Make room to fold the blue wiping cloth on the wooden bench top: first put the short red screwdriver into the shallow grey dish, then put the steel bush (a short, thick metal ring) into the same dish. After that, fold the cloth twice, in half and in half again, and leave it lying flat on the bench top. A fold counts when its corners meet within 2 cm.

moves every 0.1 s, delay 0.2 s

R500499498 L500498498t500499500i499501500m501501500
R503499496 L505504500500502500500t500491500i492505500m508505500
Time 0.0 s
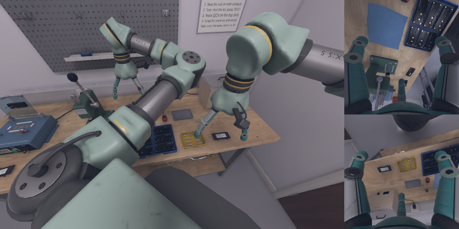C546 R537575312500600500417500556142t500418647i571541647m429541647e596527276 L450582370500600500583500444142t500582647i571459647m429459647e510539338

R507499494 L512513503500505500500t500488500i490506500m510506500
R513499490 L521525506500509500500t500489500i490506500m510506500
R517499487 L529534509500513500500t500492500i491505500m510505500
R521499485 L534540511501515500500t500494500i490505500m510505500
R522499483 L536543512501516500500t500495500i490505500m510505500
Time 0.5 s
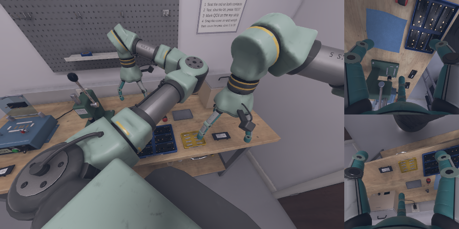C546 R541575310500600500417500556142t500418647i571541647m429541647e600527274 L457590372500600499577499436121t500569647i559466647m441466647e514545335

R523499482 L536543512501515500500t500495500i490505500m509506500
R524498481 L535543512500515500500t500493500i490506500m510506500
R524498481 L534542512500515500500t500492500i490506500m510506500
R524498482 L534542512501515500500t500492500i490506500m510506500
R522499483 L531538511501514499500t500492500i490506500m510506500
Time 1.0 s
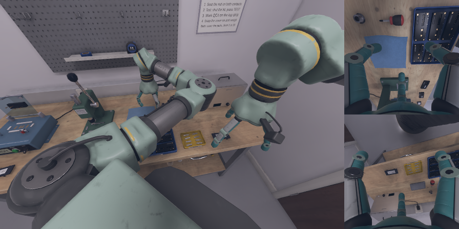C546 R550575303500600500417500556142t500418647i571541647m429541647e607528267 L471608378500600500561500421095t500560647i546473647m454474647e520556330

R521499484 L528533510501513499500t500492500i491506500m510505500
R518499486 L521525508500510500500t500491500i496503500m505503500
R515499488 L516519505500508500500t500489500i496502500m504502500
R509499492 L509512503t500488500
R504499495 L504505501501502499500t500497499i493504498m507504498
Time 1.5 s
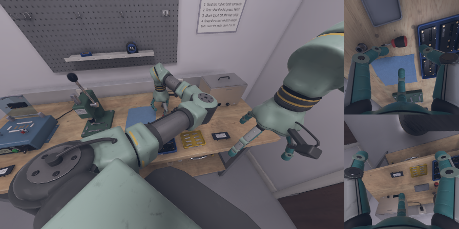C546 R560575296500600500417500556142t500418647i571541647m429541647e616528257 L484624383500600499543500410067t500546647i534480647m466480647e523568325

Lt500490497i483510495m516510495
L499499499t500496499i496502499m504502499
Lt500498500i504498501m495497501
hold
hold
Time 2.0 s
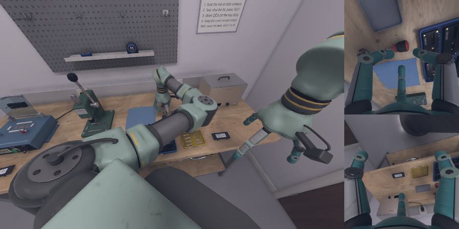C546 R561575295500600500417500556142t500418647i571541647m429541647e617528255 L486626384500600500541500409047t500536646i526485645m474485645e524569324

Lt500500501
R499498498 L499497498
R499497498 Li501499500
L499497498
hold
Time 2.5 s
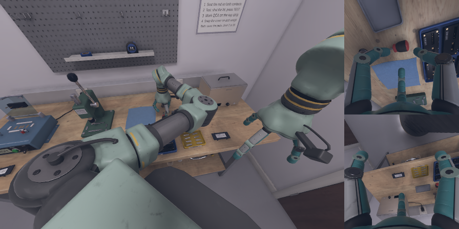C546 R561575295500600500417500556142t500418647i571541647m429541647e617528255 L485626383500600500541500409057t500537647i531482646m468481646e524569324

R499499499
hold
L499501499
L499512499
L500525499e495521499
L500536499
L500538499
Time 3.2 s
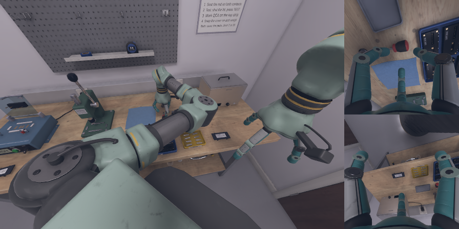C546 R561574295500600500417500556142t500418647i571541647m429541647e617528255 L485627384500600500541500409058t500537647i532481646m468481646e523570324

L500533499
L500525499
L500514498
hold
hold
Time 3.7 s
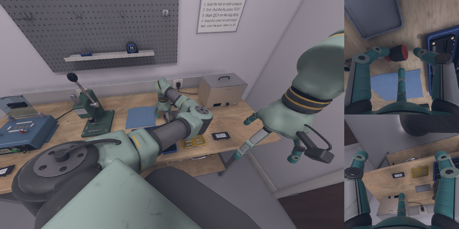C546 R561574295500600500417500556142t500418647i571541647m429541647e617528255 L486642384500600500541500409059t500537647i534482646m468481646e521580323

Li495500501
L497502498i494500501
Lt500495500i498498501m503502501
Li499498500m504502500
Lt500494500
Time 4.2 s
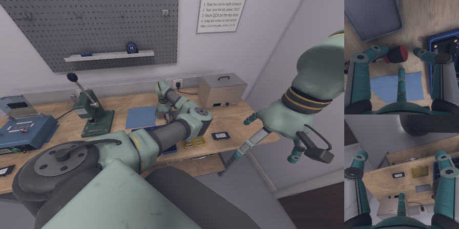C546 R561574295500600500417500556142t500418647i571541647m429541647e617528256 L486644384501600501541501409060t500537647i535481647m468481646e521581322

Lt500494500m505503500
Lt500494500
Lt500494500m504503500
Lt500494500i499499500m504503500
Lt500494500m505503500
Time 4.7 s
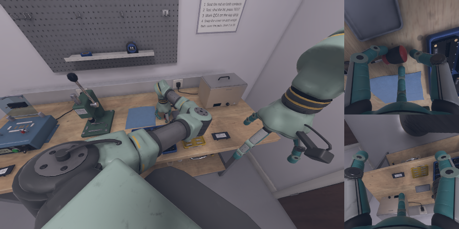C546 R561574295500600500417500556142t500418647i571541647m429541647e617528256 L486644383500600500541500409050t500527647i537480647m474485647e521582322

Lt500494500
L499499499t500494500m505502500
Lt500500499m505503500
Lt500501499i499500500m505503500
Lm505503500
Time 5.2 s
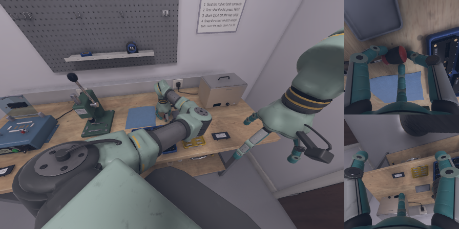C546 R561574295500600500417500556142t500418647i571541647m429541647e617528256 L486644383500600500541500409041t500520647i537479647m480488647e521582322

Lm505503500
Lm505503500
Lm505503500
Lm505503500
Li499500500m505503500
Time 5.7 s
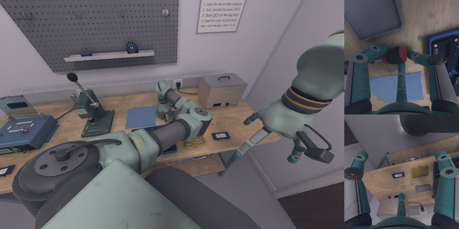C546 R561574295500600500417500556142t500418647i571541647m429541647e617528255 L486644383500600500541500409037t500522647i537479647m487492647e521582322

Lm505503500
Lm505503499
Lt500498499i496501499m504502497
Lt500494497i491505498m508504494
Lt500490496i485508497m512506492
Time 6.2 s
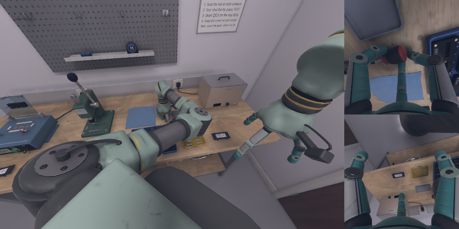C546 R561574295500600500417500556142t500418647i571541647m429541647e617528255 L486644383500600500541500409032t500522646i537479647m493496647e521582322

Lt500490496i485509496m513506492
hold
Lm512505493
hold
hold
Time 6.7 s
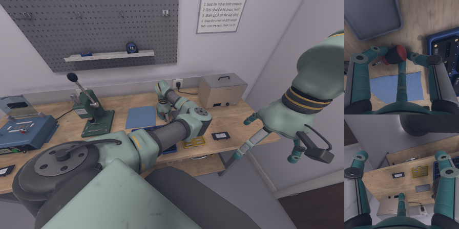C546 R561574295500600500417500556142t500418647i571541647m429541647e617528255 L486644383500600500541500409029t500519645i536479646m494498645e521582322

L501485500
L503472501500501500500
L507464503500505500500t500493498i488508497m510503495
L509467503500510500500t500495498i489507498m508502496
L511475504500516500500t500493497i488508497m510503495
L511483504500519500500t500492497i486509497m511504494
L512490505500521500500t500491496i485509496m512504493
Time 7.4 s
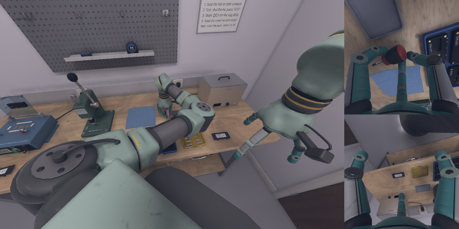C546 R561574295500600500417500556142t500418647i571541647m429541647e617528255 L488633385500600500534500406029t500519646i536479646m494497645e523574323

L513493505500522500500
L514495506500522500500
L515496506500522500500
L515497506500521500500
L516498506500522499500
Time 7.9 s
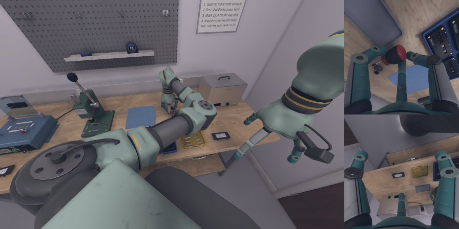C546 R561574295500600500417500556142t500418647i571541647m429541647e617528255 L494629387500600500505500400029t500519645i536479646m494497645e523574323

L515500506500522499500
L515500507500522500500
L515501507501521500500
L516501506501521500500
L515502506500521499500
